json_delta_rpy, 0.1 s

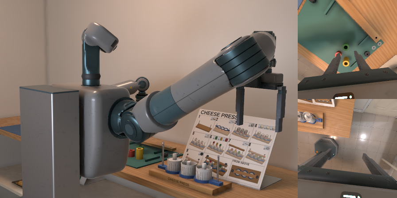R 352 -481 330, 0 0 -100, 0 -100 0, 128. L 628 351 116, 0 -1 -100, 79 -61 0, 56. Base. Camera -814 -1181 592, 69 71 -14, 72 -70 1

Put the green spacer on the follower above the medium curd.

{"right": {"position": {"x": 0.1, "y": 0.3, "z": 0.1}}, "left": {"position": {"x": 0.2, "y": 1.8, "z": -5.1}}}
